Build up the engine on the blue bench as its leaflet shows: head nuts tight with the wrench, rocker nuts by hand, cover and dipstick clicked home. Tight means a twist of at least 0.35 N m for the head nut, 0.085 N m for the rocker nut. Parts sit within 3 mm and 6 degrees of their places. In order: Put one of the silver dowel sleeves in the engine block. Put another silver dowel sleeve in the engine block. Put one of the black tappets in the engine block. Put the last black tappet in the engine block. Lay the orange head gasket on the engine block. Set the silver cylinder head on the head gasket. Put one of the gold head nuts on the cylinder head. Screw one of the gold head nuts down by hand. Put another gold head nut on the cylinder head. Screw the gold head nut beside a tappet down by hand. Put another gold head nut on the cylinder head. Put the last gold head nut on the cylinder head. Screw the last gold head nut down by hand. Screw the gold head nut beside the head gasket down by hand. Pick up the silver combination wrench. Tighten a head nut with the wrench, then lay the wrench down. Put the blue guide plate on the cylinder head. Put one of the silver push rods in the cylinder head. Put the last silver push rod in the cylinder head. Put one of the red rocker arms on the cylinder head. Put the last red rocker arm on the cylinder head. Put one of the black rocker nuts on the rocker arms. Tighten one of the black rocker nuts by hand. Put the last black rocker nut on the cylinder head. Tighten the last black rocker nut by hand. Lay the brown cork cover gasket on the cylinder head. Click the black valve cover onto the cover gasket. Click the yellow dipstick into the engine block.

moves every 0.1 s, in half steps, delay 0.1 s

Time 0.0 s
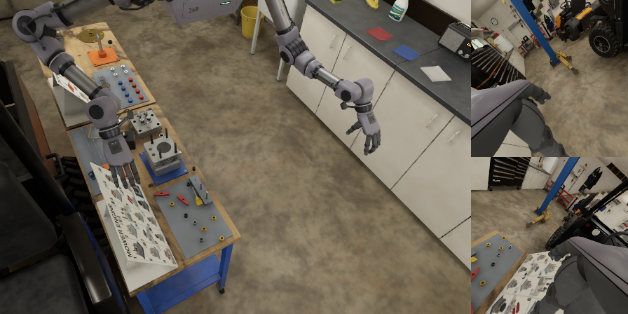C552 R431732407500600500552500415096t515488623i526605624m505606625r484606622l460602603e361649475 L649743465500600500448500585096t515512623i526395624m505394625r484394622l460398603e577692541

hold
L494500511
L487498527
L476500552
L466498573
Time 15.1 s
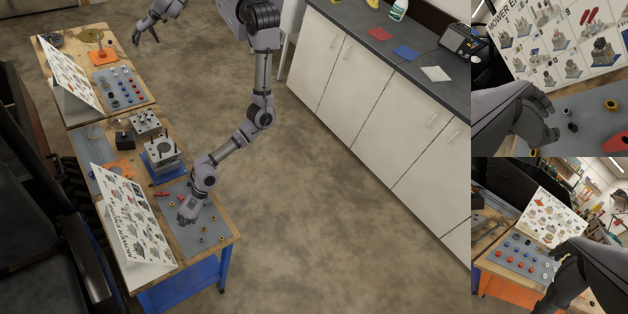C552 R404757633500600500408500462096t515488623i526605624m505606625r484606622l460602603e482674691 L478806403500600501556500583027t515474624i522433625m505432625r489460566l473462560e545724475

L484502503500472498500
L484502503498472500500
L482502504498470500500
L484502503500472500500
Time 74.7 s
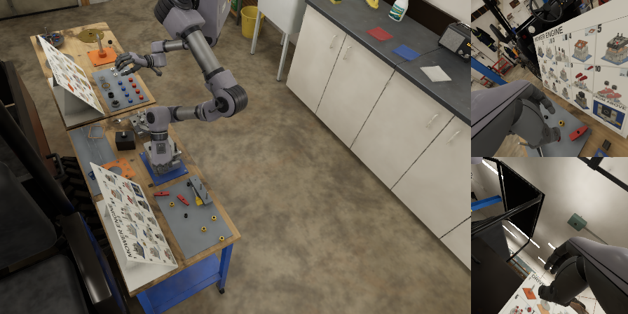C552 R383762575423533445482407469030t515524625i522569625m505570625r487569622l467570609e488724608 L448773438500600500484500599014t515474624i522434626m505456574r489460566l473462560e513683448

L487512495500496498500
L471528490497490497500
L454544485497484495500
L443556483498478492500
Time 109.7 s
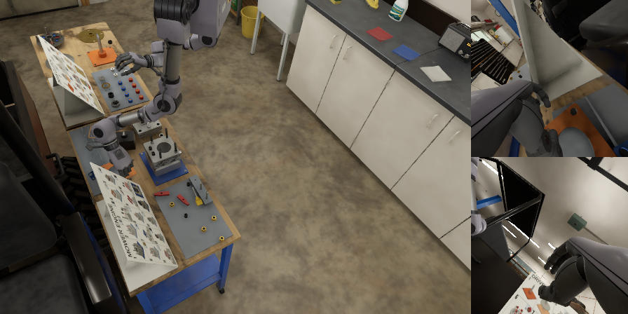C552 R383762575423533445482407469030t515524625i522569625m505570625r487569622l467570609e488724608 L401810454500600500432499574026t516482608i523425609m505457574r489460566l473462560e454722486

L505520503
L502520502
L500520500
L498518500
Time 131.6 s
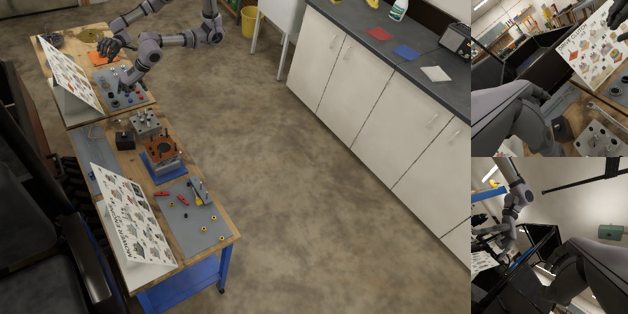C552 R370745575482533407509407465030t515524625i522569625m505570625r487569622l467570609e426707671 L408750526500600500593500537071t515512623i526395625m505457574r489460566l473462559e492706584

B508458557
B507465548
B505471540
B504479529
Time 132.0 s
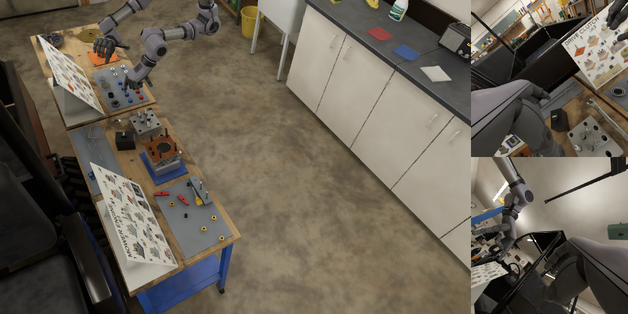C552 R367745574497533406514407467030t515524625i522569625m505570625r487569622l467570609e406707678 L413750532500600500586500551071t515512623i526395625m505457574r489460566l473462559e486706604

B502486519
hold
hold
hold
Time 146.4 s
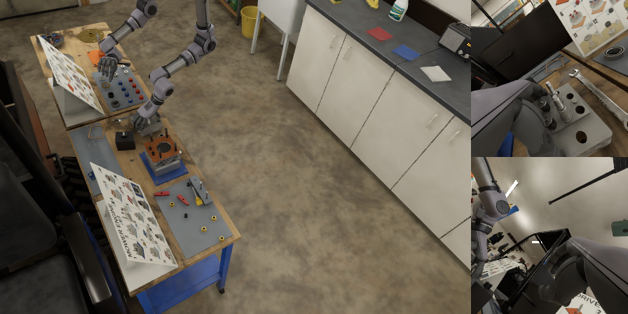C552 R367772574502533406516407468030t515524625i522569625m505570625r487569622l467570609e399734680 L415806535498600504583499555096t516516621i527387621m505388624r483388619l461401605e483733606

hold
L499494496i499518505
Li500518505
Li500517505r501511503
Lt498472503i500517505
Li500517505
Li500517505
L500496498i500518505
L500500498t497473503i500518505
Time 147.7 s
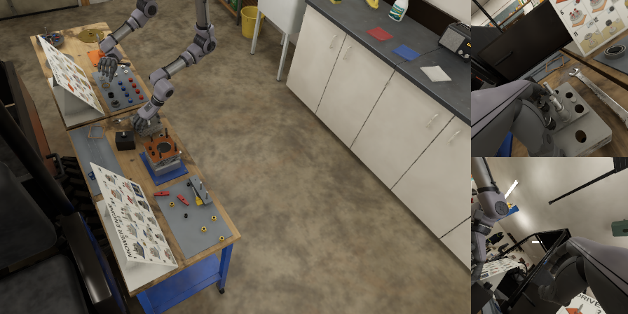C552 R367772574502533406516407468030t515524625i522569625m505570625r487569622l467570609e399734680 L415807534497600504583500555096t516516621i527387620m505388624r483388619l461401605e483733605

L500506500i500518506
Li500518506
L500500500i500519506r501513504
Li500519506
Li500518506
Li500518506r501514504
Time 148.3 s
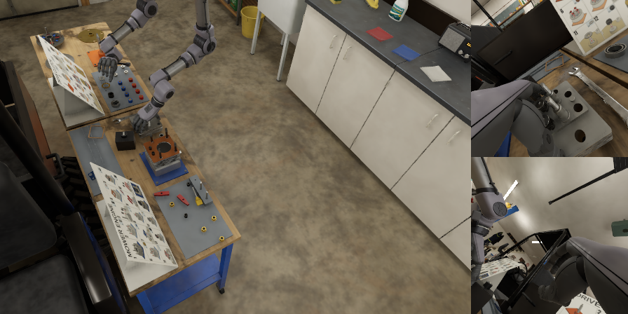C552 R367772574502533406516407468030t515524625i522569625m505570625r487569622l467570609e399734680 L415809534497600505583500555096t515516621i527386620m505388624r483388619l461401605e483733605

L498506500t498484503i500512504m500512502r501509503
Lt500496501i500503501m500503501r500502501
Lt500500499i500499500m500499500r500499500
L500504502i500499500r500499499l500499499
Lt499500500i500500499m500499499r500499499l500498499
Lt500501500i500500499m500499499r500499499
Lt500503498i500497497m500496497r500496497l499496497
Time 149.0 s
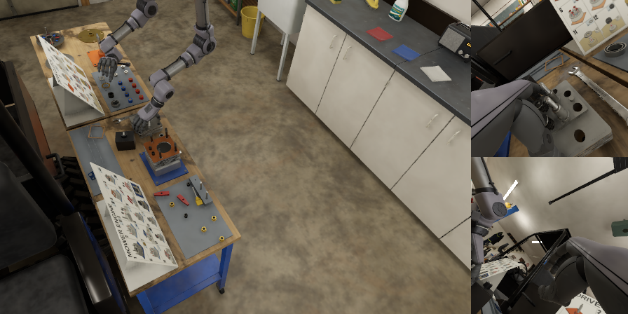C552 R367772574502533406516407468030t515524625i522569625m505570625r487569622l467570609e399734679 L415809534497600504583500555096t515518620i527384619m505386624r483386618l461400604e482733605

Lt500507496i501494495m500493494r499494496l499494496
Li501496496m500496495r500496497l498490493
Lt500504498i500499499l498491494
Lt500502499i500502502m500501500r500501500
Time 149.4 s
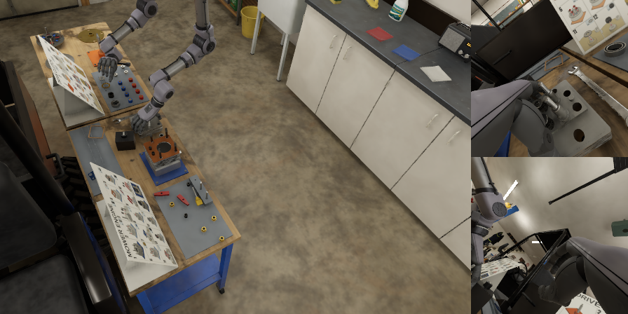C552 R367772574502533406516407468030t515524625i522569625m505570625r487569622l467570609e399734680 L415809534498600504583500555096t515522618i528380615m505380618r483381615l459393600e482733605

L498500500503500503500i500503502
L496502501507500505500i500502502
L497502503509500506500
L497500503512500508500
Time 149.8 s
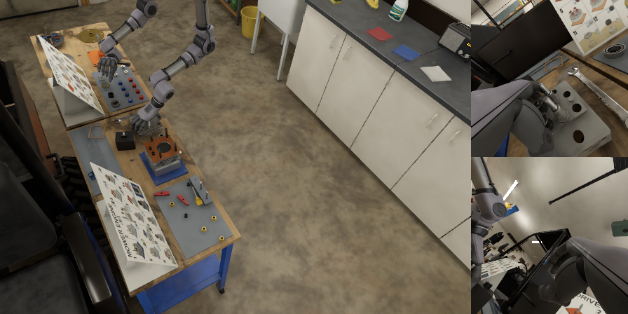C552 R367772574502533406516407468030t515524625i522569625m505570625r487569622l467570609e399734680 L415809535496600507583500555096t515523617i527382616m505381618r483382615l458387596e482733604

L497502505512498508500i500501500
L497502505512498508500
L497502505509500506500
L498502502507500505500
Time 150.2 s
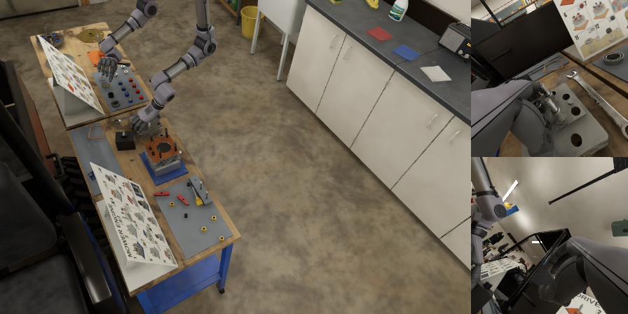C552 R367772574502533406516407468030t515524625i522569625m505570625r487569622l467570609e399734680 L414810536491598515583500556096t515523617i527383617m505381618r483382615l458387596e484733601

hold
L500500500
hold
hold
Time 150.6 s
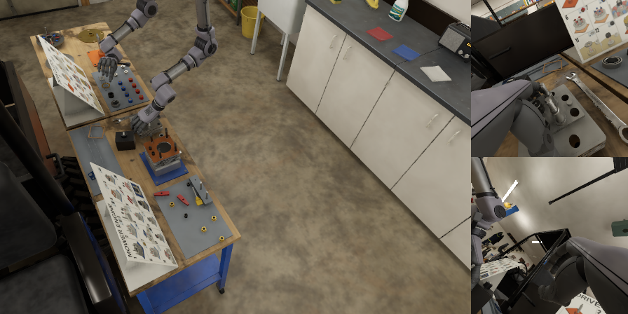C552 R367772574502533406516407468030t515524625i522569625m505570625r487569622l467570609e399734680 L413810536489598518583500556096t515523617i527383617m505381618r483382615l458387596e484733600

hold
hold
hold
L500500502
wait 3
Lt500497501i500501501m500503502r500503502l501502502
L500500502t500494503i499505503m500507504r501507504l501505504
Lt500491505i499508505m500510505r501510506l502508506
Lt500490505i499510506m500511505r501511505l500500499
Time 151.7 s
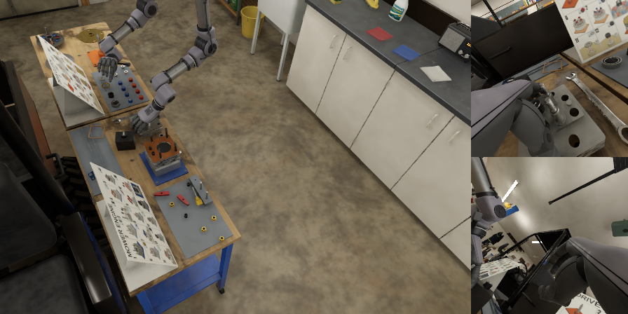C552 R367772574502533406516407468030t515524625i522569625m505570625r487569622l467570609e399734680 L413810536489598517583500556096t515520619i527385619m505386621r483386618l458390598e485733600

Lt500504498i500500501m500499500r500501500l500501500
Lt500491502i500503500m500500499r500501500l501504503
Lt500478506i500509502m500503500r500502501
Lt500468507i499515503m500509501r500503501
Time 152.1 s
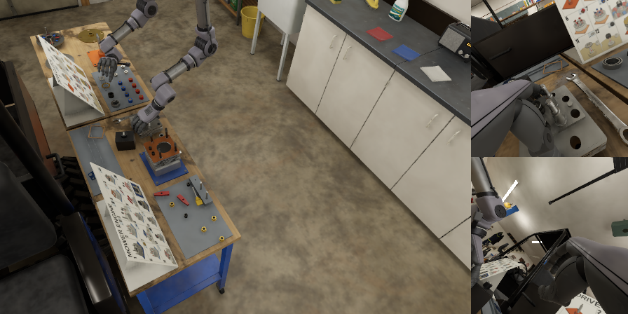C552 R367772574502533406516407468030t515524625i522569625m505570625r487569622l467570609e399734679 L413809536488598517583500556096t516520619i527388620m505388622r483389619l459392599e485733600

Lr500504501
Lt500468505i499516505m500512503r500505502l501506504
L501504504i499516505r500504501
Li499516505
Li499516505r500505501l501506504
L501502504
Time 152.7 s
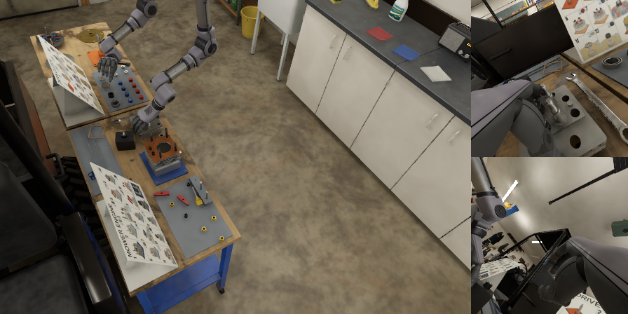C552 R367772574502533406516407468030t515524625i522569625m505570625r487569622l467570609e399734680 L413809536488598517583500556096t516517620i527389621m505389623r483389619l459392599e485733600

L501500504
L501496504
L501490504
L498486502t498470504i499518505m500513502r500505501l500506504
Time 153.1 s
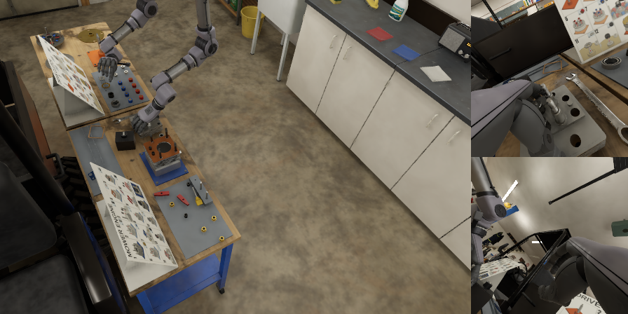C552 R367772574502533406516407468030t515524625i522569625m505570625r487569622l467570609e399734680 L414809536489598517583500556096t517516621i527388620m505388623r483389619l459392599e485733601

L498482498i499519505l500506504
L497478495i499518505l500506504
L499478494t497470504i500518505r500504501l500506504
L499478496i500518505l500506504
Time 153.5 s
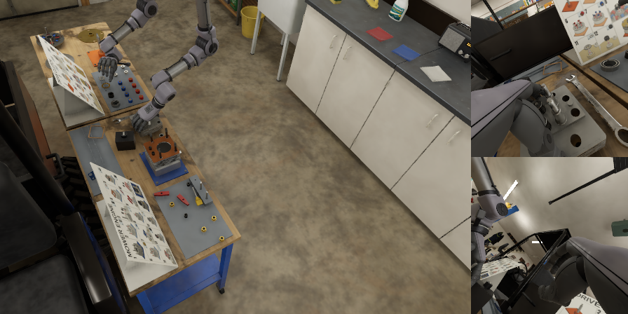C552 R367772574502533406516407468030t515524625i522569625m505570625r487569622l467570609e399734680 L414807537489598518583499556096t517516621i527388621m505389623r483389618l459392599e486733601

L499482496i500518505l500506504
Li500518505l500506504
L499492496i500518505l500504502
Li500518505m500514502l499501501
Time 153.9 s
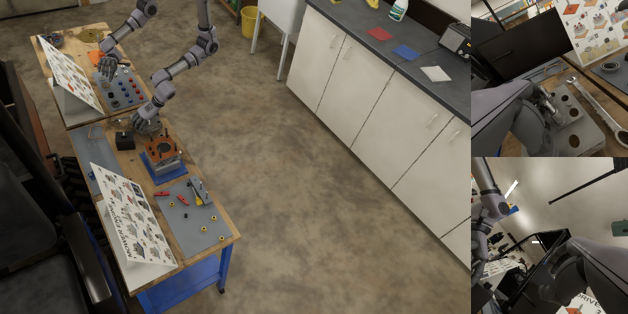C552 R367772574502533406516407468030t515524625i522569625m505570625r487569622l467570609e399734680 L414805537489598518583499556096t514516621i527388620m505388623r483388618l460396602e486733602

Lt501471504i500519505r500506502l498500500
Li500519505l498499499
Li500519506l498500500
Li500519506r500507502l498501500
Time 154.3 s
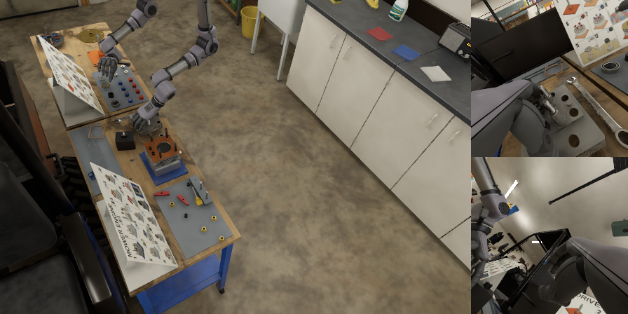C552 R367772574502533406516407468030t515524625i522569625m505570625r487569622l467570609e399734680 L414805537489598518583499556096t514515621i527387620m505388623r483387618l460396602e486733601

L499494496t501471504i500520506m500515502l497500499
Li500520506l497500499
Lt502472504i500520506l497498498
L500492498i500520506l496497498
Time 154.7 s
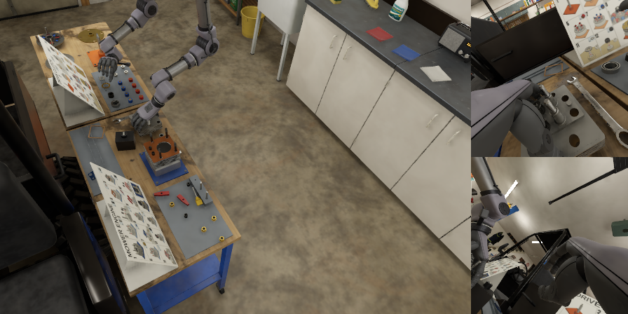C552 R367772574502533406516407468030t515524625i522569625m505570625r487569622l467570609e399734680 L413805536489598518583499556096t515515621i527387621m505388623r483387618l460395600e486733601

Li500520506l496497498
Li500519505l500501501
Li500519505l500501501
Lt500472503i501509502m500516502r501508503
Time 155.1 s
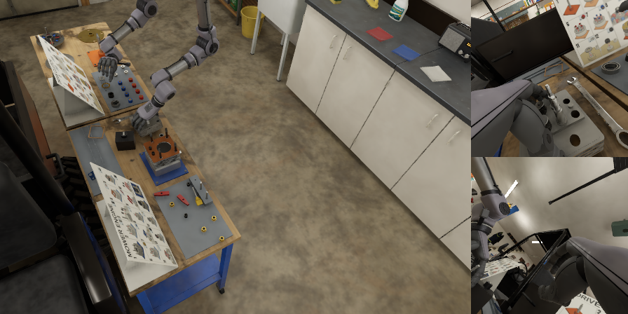C552 R367772574502533406516407468030t515524625i522569625m505570625r487569622l467570609e399734680 L413804536488598518583500556096t516514622i526398624m505388623r483388618l459392599e486733601

Lt500472503i499510503m500517502r500500501l501505503
L503510503t499510500i500496500m500505501r501507502l502507505
Lt499522499i501494500m500496500r500503501
L505512505t499523498i501489498m500492501r500502501
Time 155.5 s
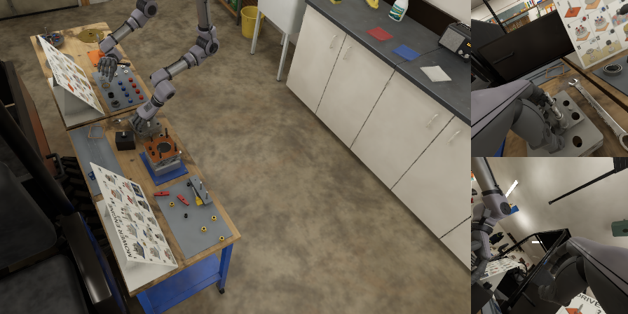C552 R367772574502533406516407468030t515524625i522569625m505570625r487569622l467570609e399734679 L413803536488598517583501556074t516493626i525405627m505403625r484396621l460398603e486733601

Lt500512498m500491501
Lt500504499m500490500
Lm500491500
L503504503t500501500i500499500m500492500r500499500l500499500
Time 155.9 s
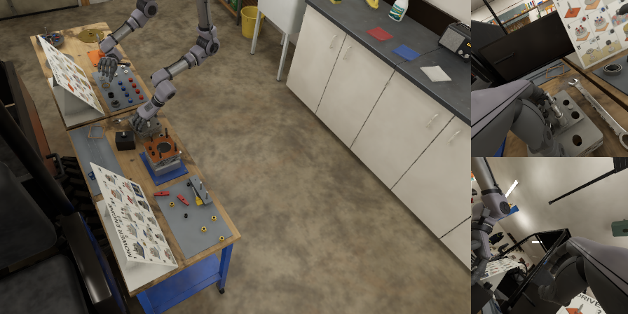C552 R367772574502533406516407468030t515524625i522569625m505570625r487569622l467570609e399734679 L413804536487598516583502556096t515511623i526397625m505396625r484396622l461399604e487732602

L501488504t500504498i500495498m500491498r500495499l499496498
L501476504502506498500t500507496i501492496m500492496r499492497l499493496
L500470500498518498500t500508496i501489495m500495496r499491496l498493495
L502474498496528499500i501490495m500499498r499495497l499494496
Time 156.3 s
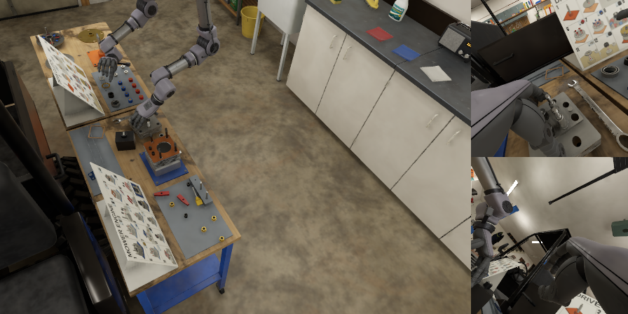C552 R367772574502533406516407468030t515524625i522569625m505570625r487569622l467570609e399734680 L413800536489598517584501553096t515517621i526394624m505385622r483389620l460395601e487732602

L501480496496534501500i501492495
L500486498496534501500
L499488496496534501500
L499488496496534501500
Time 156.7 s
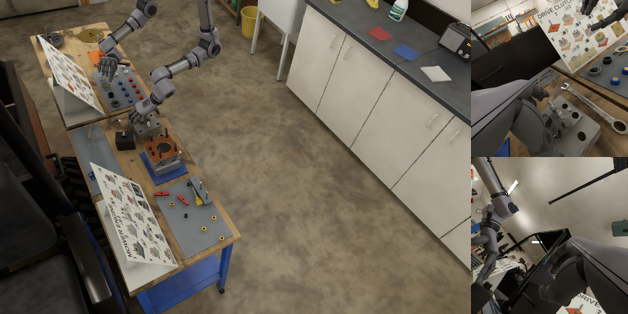C552 R367772574502533406516407468030t515524625i522569625m505570625r487569622l467570609e399734680 L413796536492599515595502532096t515520619i527388622m505385621r483386618l459390598e489732596

L501488496496534501500
L499488496494534501500
L499488496494536501500
L500488498496536501500
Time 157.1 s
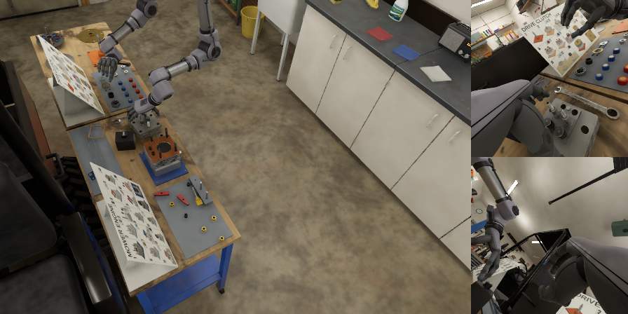C552 R367772574502533406516407468030t515524625i522569625m505570625r487569622l467570609e399734680 L413794535495599513600504508096t515520619i527388622m505385621r483386618l459390598e490732590

L499488496496534501500
L500490498496534501500
L500488498496534501500
L501488496496534501500
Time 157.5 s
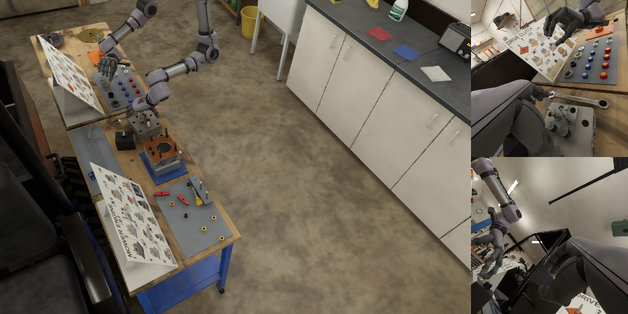C552 R367772574502533406516407468030t515524625i522569625m505570625r487569622l467570609e399734680 L413792534498599510598504482096t515520619i527388622m505385621r483386618l459390598e488731584

L501488496494534501500
L502488498494534499500
L500488498496534499500
L500488498496534501500
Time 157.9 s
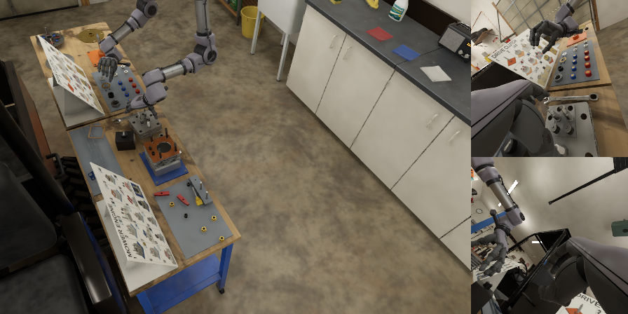C552 R367772574502533406516407468030t515524625i522569625m505570625r487569622l467570609e399734680 L414789534500600506591503459096t515520619i527388622m505385621r483386618l459390598e485731580

L500488498496534501500
L500488498496534501500
L498486498494536501500
L500488498496534501500
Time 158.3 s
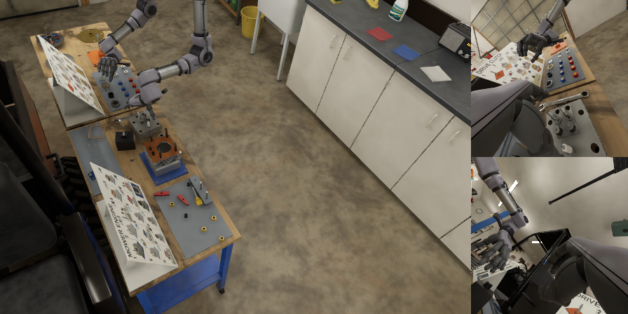C552 R367772574502533406516407468030t515524625i522569625m505570625r487569622l467570609e399734680 L413786533500600502576502435096t515520619i527388622m505385621r483386618l459390598e479731575

L502490498496528499500
L502492498496522499500
L500494498498516500500
L500498500500512500500
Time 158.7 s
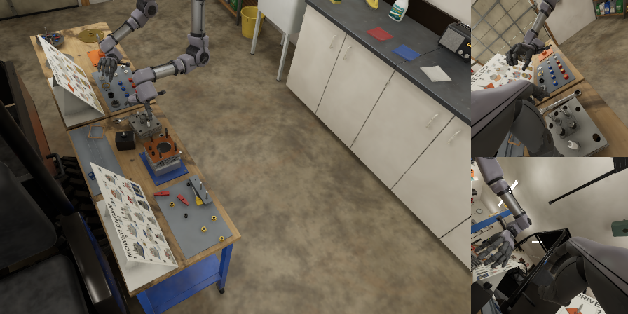C552 R367772574502533406516407468030t515524625i522569625m505570625r487569622l467570609e399734680 L414785532500600500564500424096t515520619i527388622m505385621r483386618l459390598e476730574

L500498500
hold
hold
hold
hold
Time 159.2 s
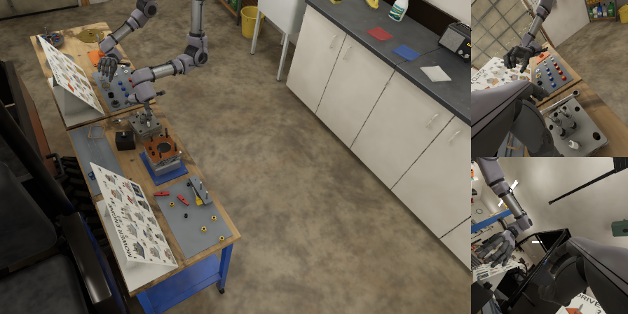C552 R367772574502533406516407468030t515524625i522569625m505570625r487569622l467570609e399734680 L414784533500600500561500421096t515520619i527388622m505385621r483386618l459390598e475730574

hold
L500500502
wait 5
Li500497498
Lt500498501i500499499m500502500r501513503l500501501
Lt500495503i500503501m500505502r504542497l506529510
Lt500492504i500505502m500507504r505567472l513560498
Lm500506504r504557449l513567467
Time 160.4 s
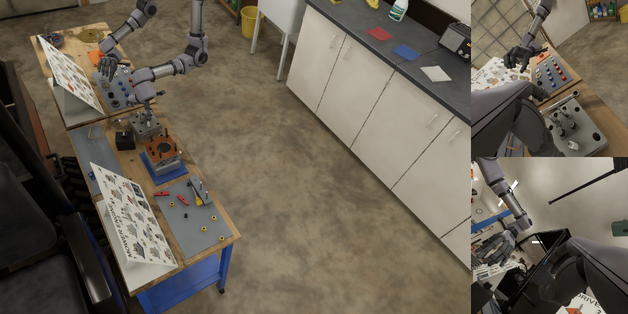C552 R367772574502533406516407468030t515524625i522569625m505570625r487569622l467570609e399734680 L414784533500600500562500421096t515518621i526393624m505389622r486416619l462407606e475730574

Lr502530457l508541453
Lr500507479l502513467
Lr500501493
Li500501500m500501500r500500495l500500496
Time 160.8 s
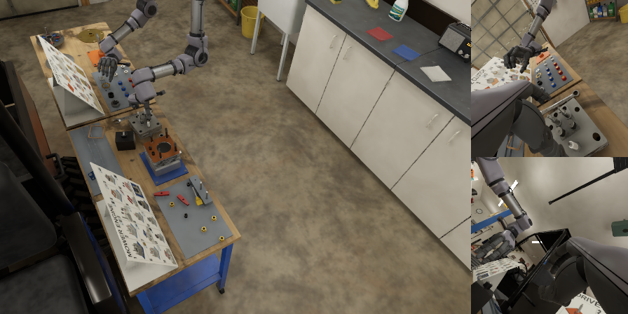C552 R367772574502533406516407468030t515524625i522569625m505570625r487569622l467570609e399734680 L414784533500600500562500421096t515512623i526396625m505393625r489460571l473463563e475730574

L500506500t500496501i500504500m500505499
L502514500t500495501i500504500m500505500
L502526500i500500499m500505500
L503534497t500497501i501495499m500501501
